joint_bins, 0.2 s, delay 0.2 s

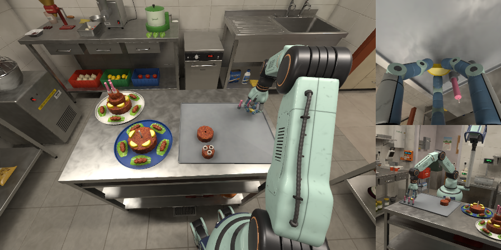R joints 35 41 76 6 55 -41, 471 -349 904, 0 0 -100, 100 4 0, 22, tips 0 -19 146, 14 6 146, -21 11 147. Torso joints 255. Base. Head -20 52. Camera 45 184 1497, 59 -21 -78, -34 -94 0

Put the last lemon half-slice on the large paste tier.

113 116 144 127 122 134 14 128 128 128 128 128 128 128 128 128 128 128 128 128 128 128
